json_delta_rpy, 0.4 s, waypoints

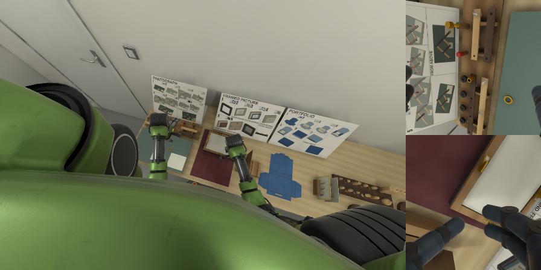R 377 -69 124, 28 11 -95, 73 62 29, 20, tips 0 -18 144, 12 18 146, -12 19 146. L 386 313 210, 53 -1 -85, -85 1 -53, 126, tips 0 75 145, 12 -74 147, -12 -74 147. Base. Camera 87 19 1017, 37 13 -92, 32 -95 0

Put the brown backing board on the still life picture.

{"right": {"position": {"x": -12.4, "y": -60.4, "z": 32.2}, "rotation": {"roll": -4.0, "pitch": 2.9, "yaw": 19.4}, "grip": 0.13, "thumb": {"thumb_x": 0.0, "thumb_y": -0.4, "thumb_z": 0.7}, "index": {"index_x": 0.0, "index_y": -1.0, "index_z": 1.0}, "middle": {"middle_x": 0.0, "middle_y": 0.6, "middle_z": 0.8}}, "left": {"rotation": {"roll": 0.0, "pitch": -0.1, "yaw": 0.0}}}
